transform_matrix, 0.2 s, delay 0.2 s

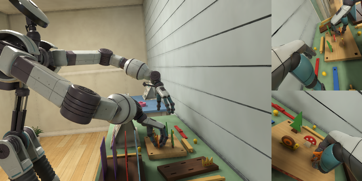R 698 -49 812, 5 1 -100, 100 0 5, 6, tips 22 44 153, 30 70 155, 6 70 155. L 798 256 934, 0 0 -100, -43 90 0, 119, tips 21 14 152, 30 -130 154, 6 -130 154. Base. Camera 555 -1224 1252, 4 99 -11, 100 -5 -9
right matrix: -0.002 0.999 0.054 0.698 1.000 0.001 0.012 -0.049 0.011 0.054 -0.998 0.812; gripper: 0.006; thumb: 0.022 0.044 0.153; index: 0.030 0.070 0.155; middle: 0.006 0.070 0.155
left matrix: -0.904 -0.428 -0.001 0.798 -0.428 0.904 -0.001 0.256 0.001 -0.001 -1.000 0.934; gripper: 0.119; thumb: 0.021 0.014 0.152; index: 0.030 -0.130 0.154; middle: 0.006 -0.130 0.154
base: 0.000 0.000 0.000

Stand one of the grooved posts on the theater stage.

right matrix: -0.002 0.999 0.055 0.698 1.000 0.001 0.012 -0.049 0.012 0.055 -0.998 0.812; gripper: 0.023; thumb: 0.022 0.036 0.153; index: 0.030 0.079 0.155; middle: 0.006 0.079 0.155
left thumb: 0.021 0.013 0.152
